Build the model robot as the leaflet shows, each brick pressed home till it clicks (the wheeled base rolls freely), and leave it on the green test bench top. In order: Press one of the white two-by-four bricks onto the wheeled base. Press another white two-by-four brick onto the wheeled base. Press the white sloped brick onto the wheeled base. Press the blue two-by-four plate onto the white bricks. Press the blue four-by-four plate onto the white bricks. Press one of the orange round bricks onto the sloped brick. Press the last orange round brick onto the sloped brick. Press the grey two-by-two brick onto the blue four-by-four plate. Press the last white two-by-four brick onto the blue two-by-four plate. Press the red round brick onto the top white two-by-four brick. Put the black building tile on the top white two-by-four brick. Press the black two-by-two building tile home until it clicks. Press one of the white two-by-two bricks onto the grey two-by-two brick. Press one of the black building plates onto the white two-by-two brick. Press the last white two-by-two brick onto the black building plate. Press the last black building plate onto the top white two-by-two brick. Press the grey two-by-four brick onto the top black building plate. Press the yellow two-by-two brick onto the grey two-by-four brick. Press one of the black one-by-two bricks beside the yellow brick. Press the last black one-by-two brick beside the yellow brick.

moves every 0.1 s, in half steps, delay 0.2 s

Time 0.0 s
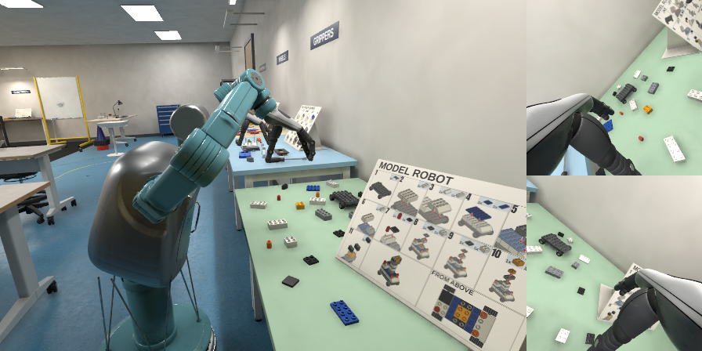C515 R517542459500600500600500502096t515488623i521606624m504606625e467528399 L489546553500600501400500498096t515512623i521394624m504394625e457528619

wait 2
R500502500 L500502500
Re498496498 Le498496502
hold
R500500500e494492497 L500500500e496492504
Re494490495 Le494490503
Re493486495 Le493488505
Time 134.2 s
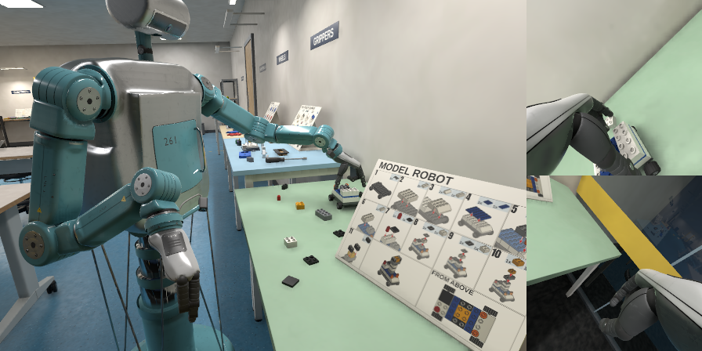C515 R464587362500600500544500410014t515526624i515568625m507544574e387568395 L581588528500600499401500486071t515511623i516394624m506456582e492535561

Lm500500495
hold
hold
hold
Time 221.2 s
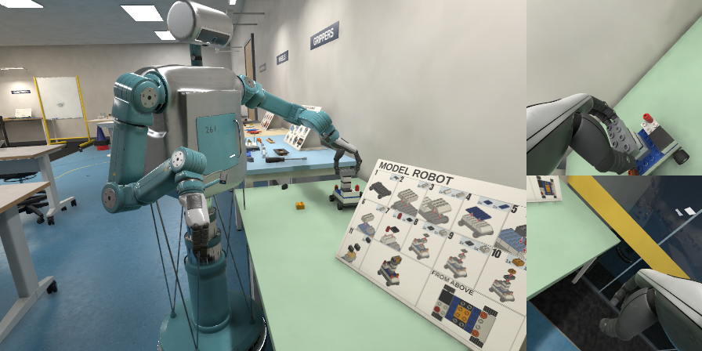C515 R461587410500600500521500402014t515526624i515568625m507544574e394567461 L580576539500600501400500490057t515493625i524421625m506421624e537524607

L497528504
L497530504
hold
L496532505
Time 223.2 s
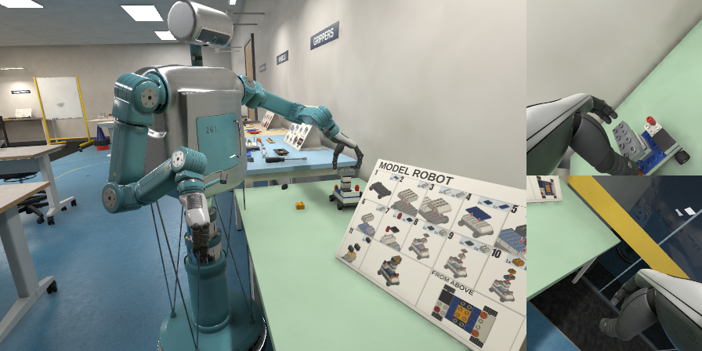C515 R461587410500600500521500402014t515526624i515568625m507544574e394567461 L580570539499600501400499490077t515499624i524408625m506407625e537522608

hold
L500500496t500497500i500504500m500503500
L499494480t500491500i500509500m500508500
L496490463t500488500i500512500m500512500
L490488447t500489500i499505500m500505500
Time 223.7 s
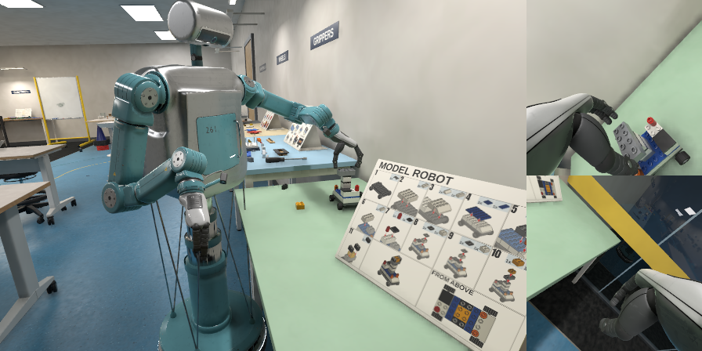C515 R461587410500600500521500402014t515526624i515568625m507544574e394567461 L580570537499600501400499490069t515495624i524412625m506412625e538523606

L478492437t500499500i500501500
L465502442500502500500t500498500i500502500m500503500
L450516456t501487499i500508500m500508499
L436532477t500499500i500502500m500502500e492524484
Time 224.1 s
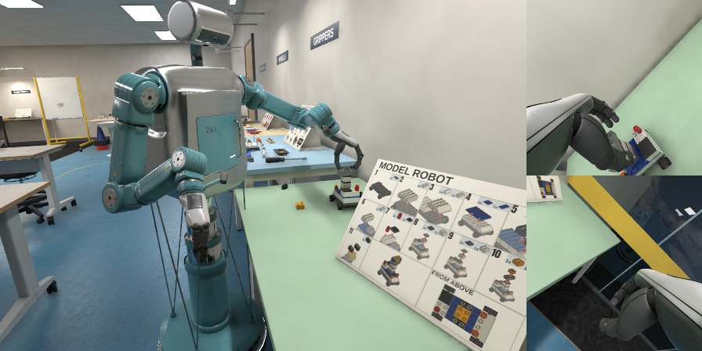C515 R461587410500600500521500402014t515526624i515568625m507544574e394567461 L575568525499600502400499491055t515488624i524418625m506418625e541529595

L426544494500502500500t500493500i500504500m500504500e485524501
L421552508t499505500i500498500m500498500e478526514
L421556517498502501500m500499500e473528521
L422558523e470528525
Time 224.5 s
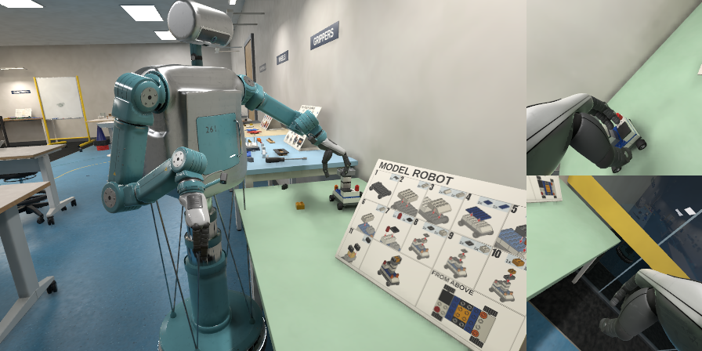C515 R461587410500600500521500402014t515526624i515568625m507544574e394567461 L560577523499600501400499492043t515481624i524423625m506423625e538534594

L421558526500502500500t500502500e469526523
L426556530
L433554531500502500500
L444548532
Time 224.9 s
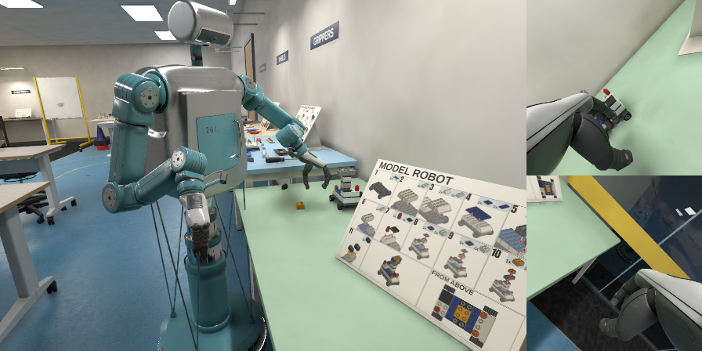C515 R461587410500600500521500402014t515526624i515568625m507544574e394567461 L543589528500600501400500493049t515485624i524421625m506421625e531540599

L456542528498502501500
L472536519
L485528510
L495516503
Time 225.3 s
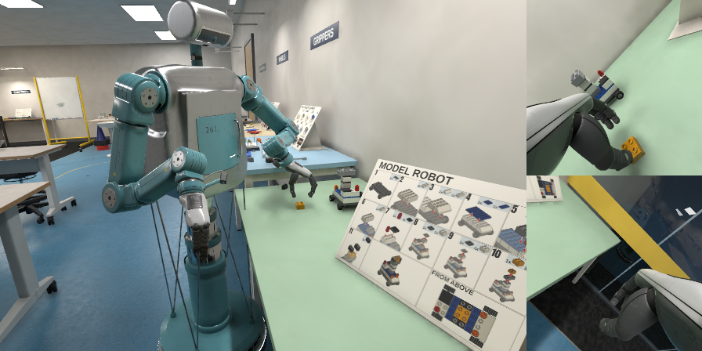C515 R461587410500600500521500402014t515526624i515568625m507544574e394567461 L533599534500600500400500494049t515485624i524421625m506421625e525542604

L498506501
hold
hold
L500512500t500497500i500503500m500502500
L500526500t500495500i500505500m500504500
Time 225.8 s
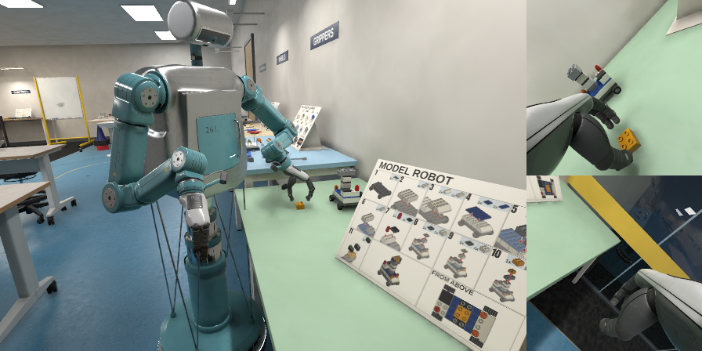C515 R461587410500600500521500402014t515526624i515568625m507544574e394567461 L533600535500600500400500494049t515485624i524421625m506421625e525543604

L500530500i500505500m500504500
L500526500t500496500i500505500m500504500e500504496
L498514501t500496500i500505500m500504500
L500504500t500496500i500505500m500504500
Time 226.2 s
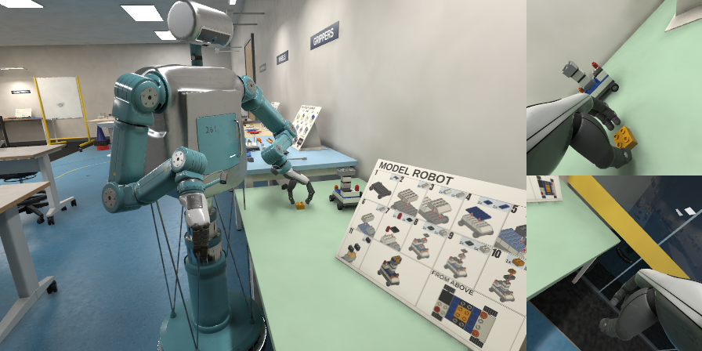C515 R461587410500600500521500402014t515526624i515568625m507544574e394567461 L533605535500600500400500494040t515481624i524426625m506425625e524544604

Lt500496500i500505500m500504500
Lt500496500i500505500m500504500
Lt500496500i500505500m500504500
Lt500501500i500499500m500504500
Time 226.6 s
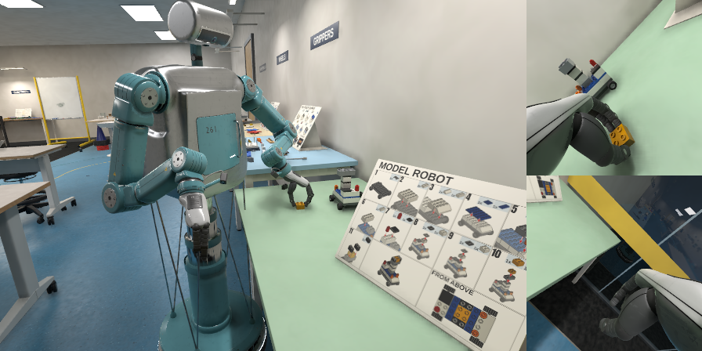C515 R461587410500600500521500402014t515526624i515568625m507544574e394567461 L533607535500600500400500494031t515477624i524432625m506430625e524544604

L500498500t500499500i500502500m500499500
L502484499t502483496i499509498m500506498
L506466499t503467489i498517495m500513495
L521450500502500499500t505458482i497522492m499519492
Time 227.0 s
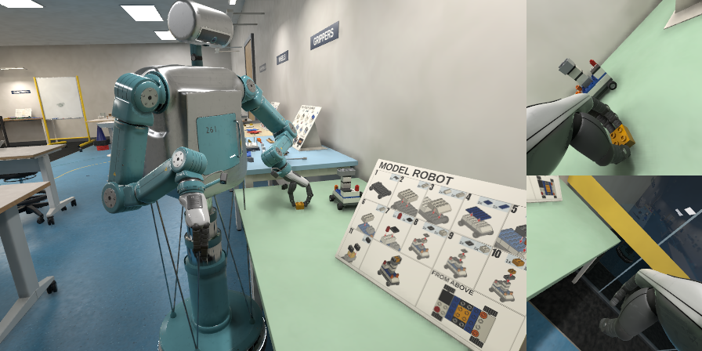C515 R461587410500600500521500402014t515526624i515568625m507544574e394567461 L533606535500600500400500494030t515477625i524433626m506432625e524544604

L534440500t505460482
L546430501500498500500t505460482i496523491m499520491
L552422500e532458505
L556418500500498500500e535454502
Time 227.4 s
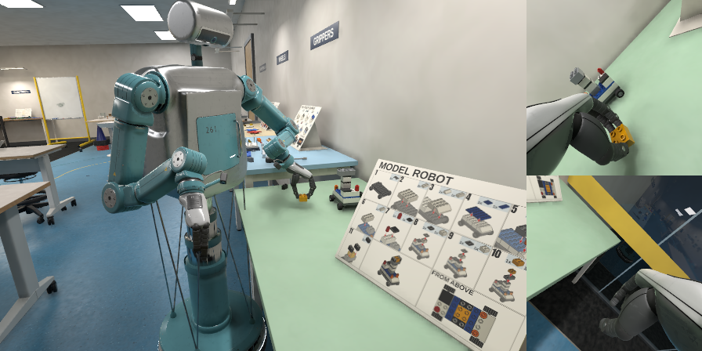C515 R461587410500600500521500402014t515526624i515568625m507544574e394567461 L538595535500600500400500494025t515473624i525434626m506433625e528539605

L558418499500496500500
L561420499
L564422500500498500500
L573434504500498500500
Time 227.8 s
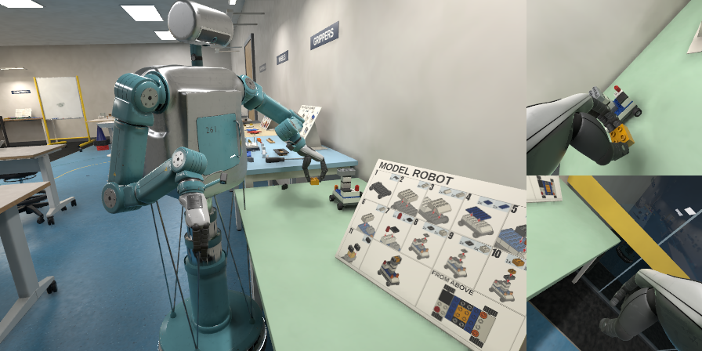C515 R461587410500600500521500402014t515526624i515568625m507544574e394567461 L550577535500600500400500492025t515473624i524434626m508433625e535529606

L580450510500496500500
L584472512
L580488514
L566500513
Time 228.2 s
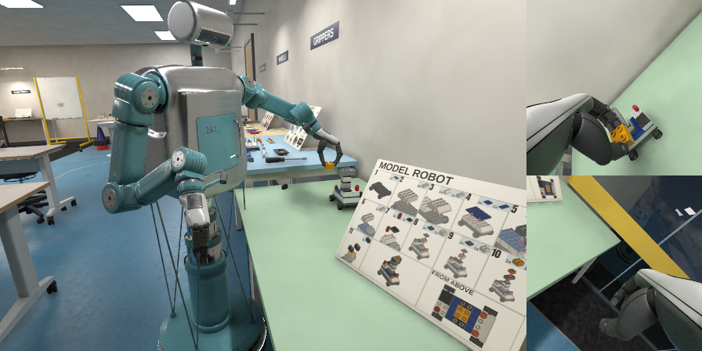C515 R461587410500600500521500402014t515526624i515568625m507544574e394567461 L566564536499600500401499490025t515473624i524434626m508433625e538522607

L549506510
L529514507501498497500
L511518503
L500514500t506460481
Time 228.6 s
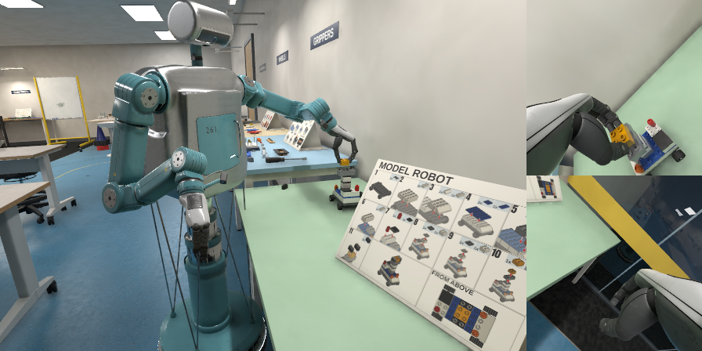C515 R461587410500600500521500402014t515526624i515568625m507544574e394567461 L579565539499600500401499490025t515473624i524434626m508433625e538521608

hold
hold
L500500500
hold
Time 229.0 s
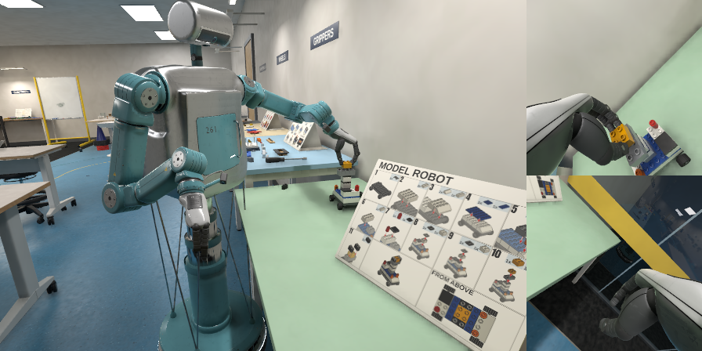C515 R461587410500600500521500402014t515526624i515568625m507544574e394567461 L580567539500600500401500489025t515473624i524434626m508433625e538521608

L500502500498494501500
L498502501496490500500
L498506501497492499500
L498512501
L500516500
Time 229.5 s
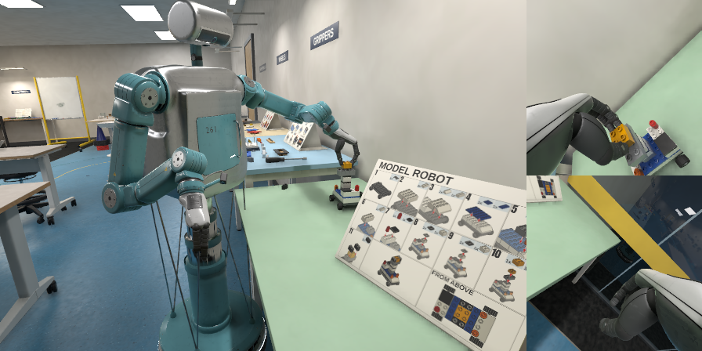C515 R461587410500600500521500402014t515526624i515568625m507544574e394567461 L579567539500600498401500484025t515473624i524434626m508433625e537522608

L500514500
L500514500
L500518500
L498518501t507460481
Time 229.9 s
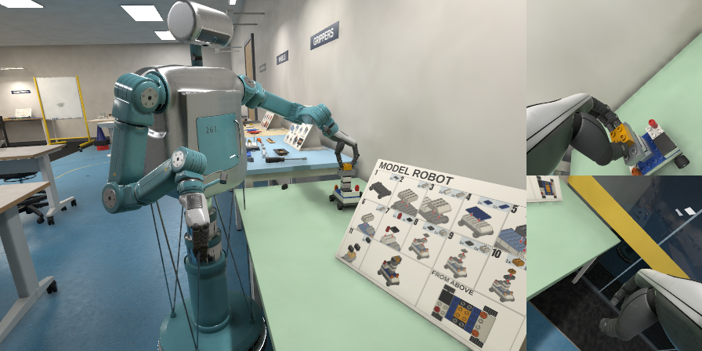C515 R461587410500600500521500402014t515526624i515568625m507544574e394567461 L579569539501600498401500484025t515473624i524434626m508433625e537523608

L498516501
L499516503
L499518503
L499520503
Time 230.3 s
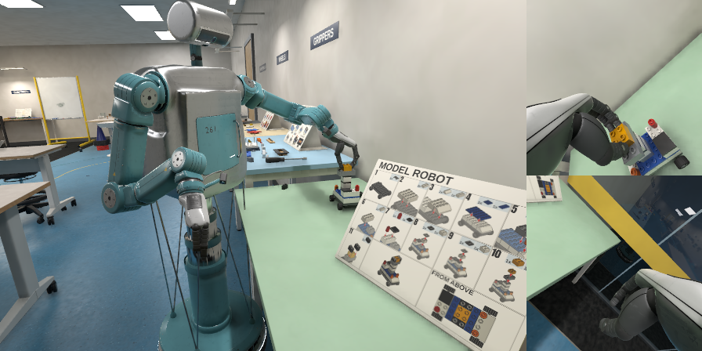C515 R461587410500600500521500402014t515526624i515568625m507544574e394567461 L579570539501600498401501484025t515474624i524434625m508433624e537523608

hold
Lt505460482m498519492
hold
hold
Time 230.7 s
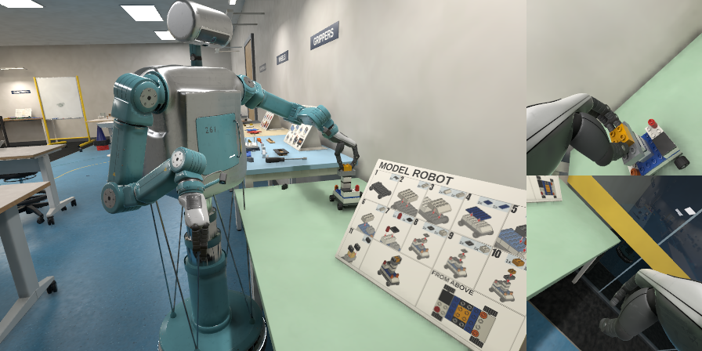C515 R461587410500600500521500402014t515526624i515568625m507544574e394567461 L580570539501600498401501484025t515474624i524434625m508433624e537523608

hold
hold
L501506502501500502500t502478494i498512497m499510497
L499510503t501500500i500501500m500501500
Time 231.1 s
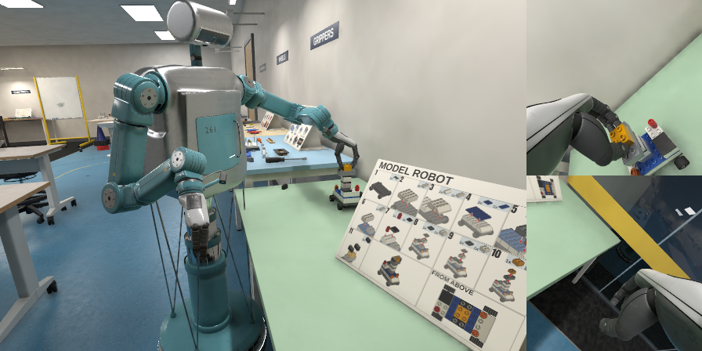C515 R461587410500600500521500402014t515526624i515568625m507544574e394567461 L580570539501600498401501484025t515474624i524434625m507433624e537523608

L498508501501500502500t500501500i500499500m500499500
L498506501t500501500i500498500m500498500
Lt500501500i500498500m500498500
L498498501t500502500i500497500m500498500
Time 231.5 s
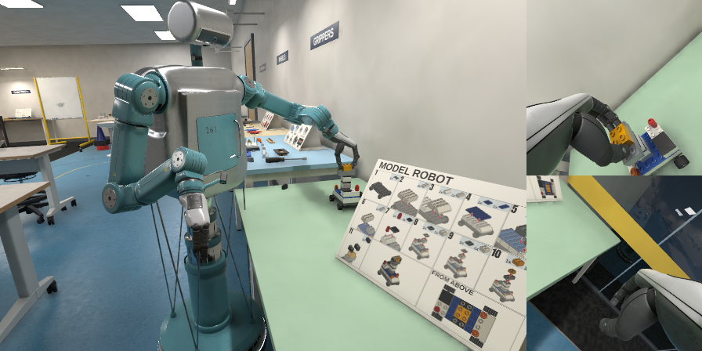C515 R461587410500600500521500402014t515526624i515568625m507544574e394567461 L580571539500600498401500484030t515476624i524433626m507431625e537523608

L498490501t500508500i500491500m500492500
L500480500t500506500
L500474500i500495499m499495500
L500474500t501500500i500499500m499500501
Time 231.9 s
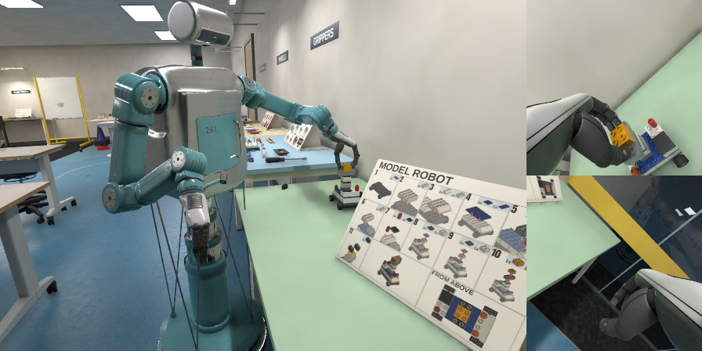C515 R461587410500600500521500402014t515526624i515568625m507544574e394567461 L579569539500600498401500484043t515482624i524425626m507425625e537523608

L500482500
Li500501500m500501500
hold
hold
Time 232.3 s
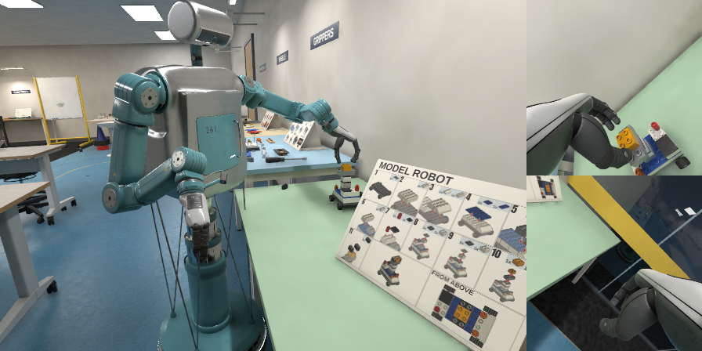C515 R461587410500600500521500402014t515526624i515568625m507544574e394567461 L579565539500600498401500484043t515482624i524425625m507424625e538522608

Lt500501500i500498500m500501500
Lt499507501i498491502m499509497
Lt499518501i495480501m498525479
Lt500525500i493475499m499530459
Lt501522498i494480497m501520459
Lm501506476
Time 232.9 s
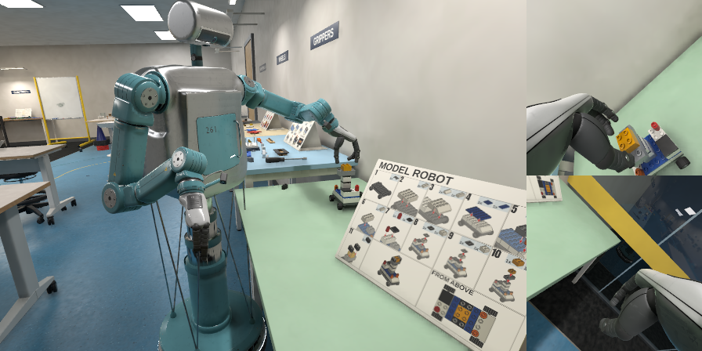C515 R461587410500600500521500402014t515526624i515568625m507544574e394567461 L579565539500600498401500484056t515499626i519405627m505450603e538522608

Li498497499m501502491
Lt500502499m500500495
Lm500500496
L508504494t500496501i500507501
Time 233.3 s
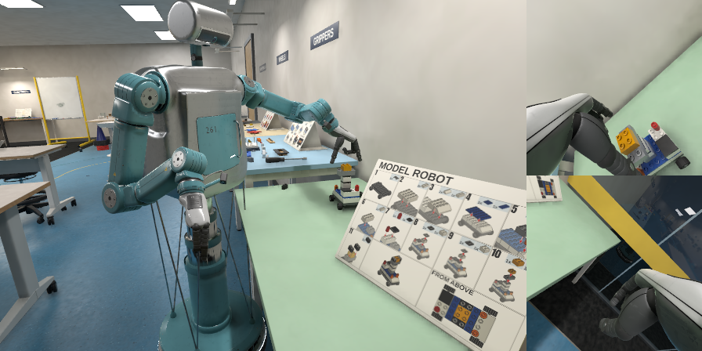C515 R461587410500600500521500402014t515526624i515568625m507544574e394567461 L579565539500600498401500484070t515511623i515395624m506457577e538522608

L523510479t500490501i500512501
L539520463t500485501i500512501
L555528450t500486500i500512500
L561530449500508500500t500488500i500513500
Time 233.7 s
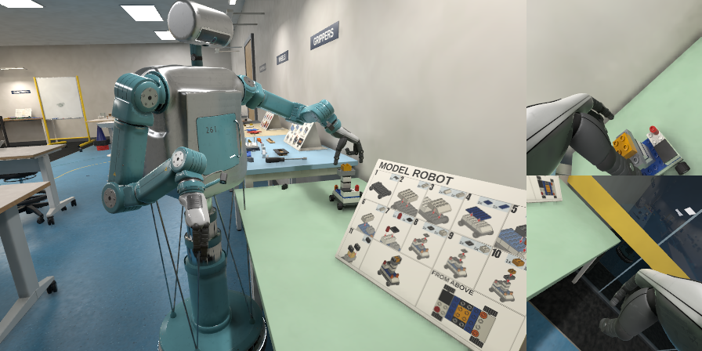C515 R461587410500600500521500402014t515526624i515568625m507544574e394567461 L584567535500600498401500484055t516502624i515407625m506457575e539525603

L558530456500522500500i500506500
L555530466499532498500t500487500i500510500m500500498
L554532478499536498500t500498500i500502500m500500499
L551534493499536498500t500497500i500503500
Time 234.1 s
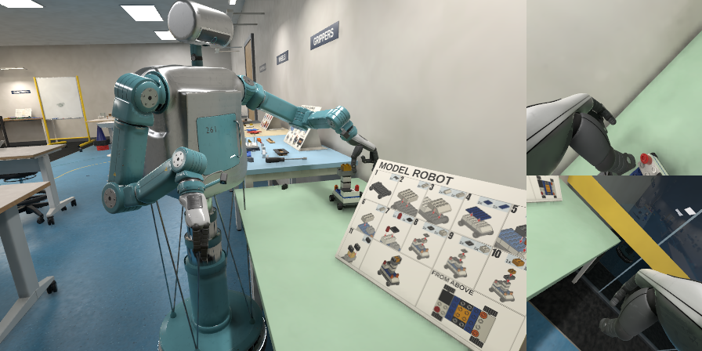C515 R461587410500600500521500402014t515526624i515568625m507544574e394567461 L596574525499600499400499497036t516489624i515418625m506457574e542528593

L544534515499538498500t500487498i501514498m500500499e499488519
L535534536499538498500t499500500i500501500m500500501e495482534
L524530550499538498500t500502500
L515528558500538500500
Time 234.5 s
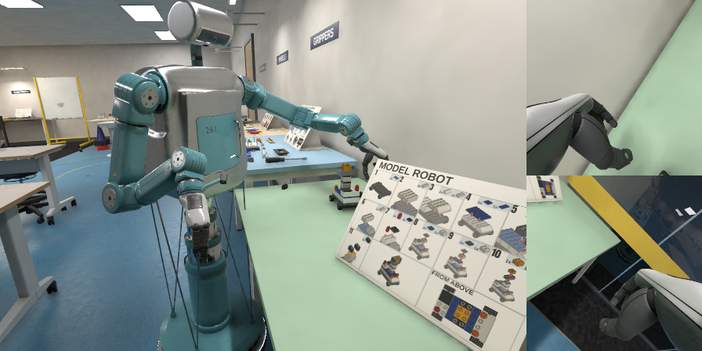C515 R461587410500600500521500402014t515526624i515568625m507544574e394567461 L606581527499600499403499525022t515480624i516428625m506457573e542526596

L510526561500538500500t500502500
L502528560499538498500i500499500
L497532558499538498500
L494532557502538499500
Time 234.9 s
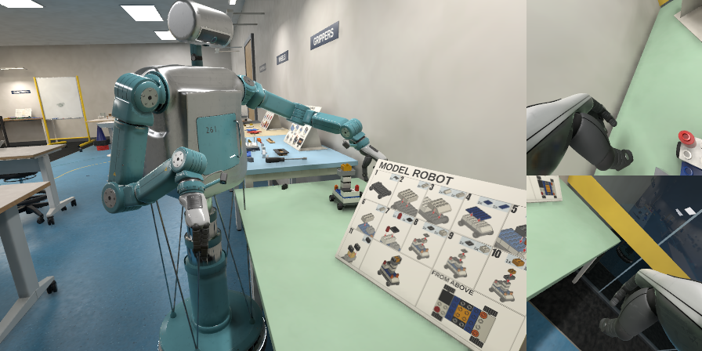C515 R461587410500600500521500402014t515526624i515568625m507544574e394567461 L608587540500600499414500551031t515485624i515422625m506457574e539523605

L489532556502538499500
L486534555500536500500
L484534551500536500500
L486532542500532500500
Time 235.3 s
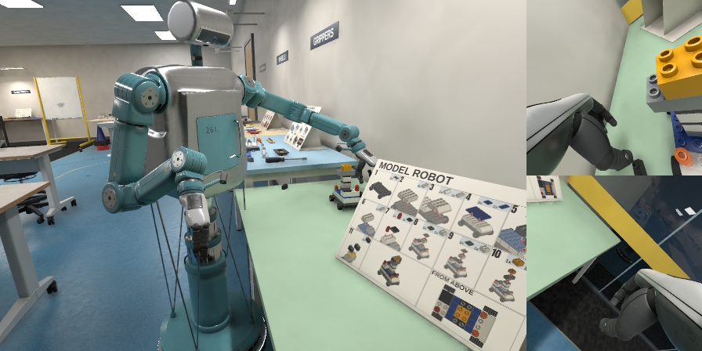C515 R461587410500600500521500402014t515526624i515568625m507544574e394567461 L606594552500600500431500573031t515485624i515421625m506457574e536521611

L490532528500524500500
L496524514500516500500
L498512505
hold
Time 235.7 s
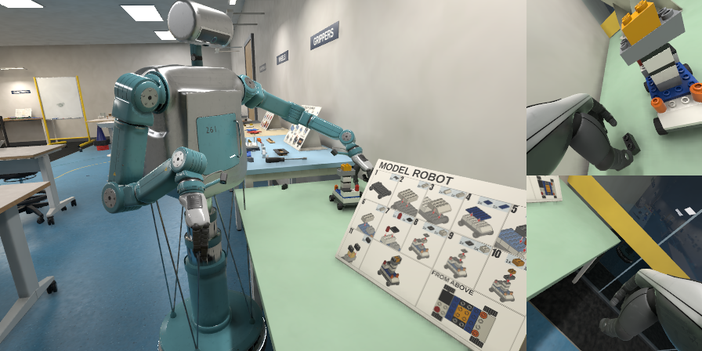C515 R461587410500600500521500402014t515526624i515568625m507544574e394567461 L604600559500600500446501584031t515485624i515421625m506457574e535523611

hold
hold
L499512498t500495500i500505500
L499526498503500501500
L500530500t500495500i500505500
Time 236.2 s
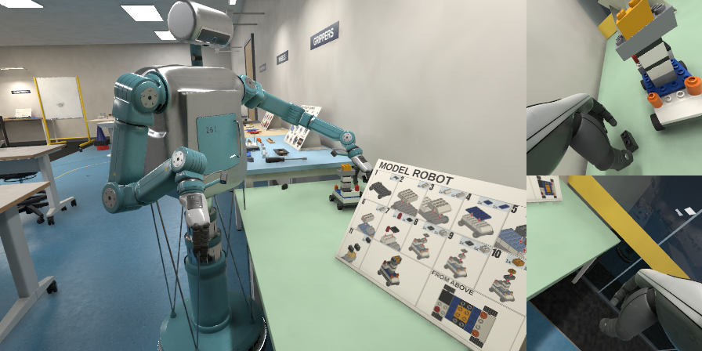C515 R461587410500600500521500402014t515526624i515568625m507544574e394567461 L603601559500600500446500584031t515485624i515422625m506457574e535524610

L500524500t500496500i500505500
L498514501t500497500i500505500
Lt500497500i500505500
Lt500496500i500505500
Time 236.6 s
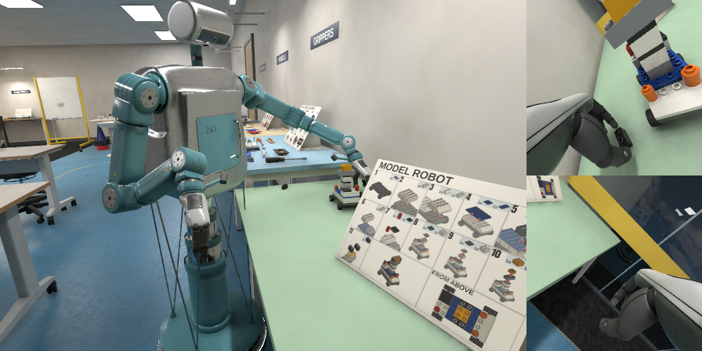C515 R461587410500600500521500402014t515526624i515568625m507544574e394567461 L603607559500600501446499584022t515479624i516428625m506457574e535527608

Li500505500
Lt500496500i500505500
Li500505499
L500498500t500488497i501512496m500500497
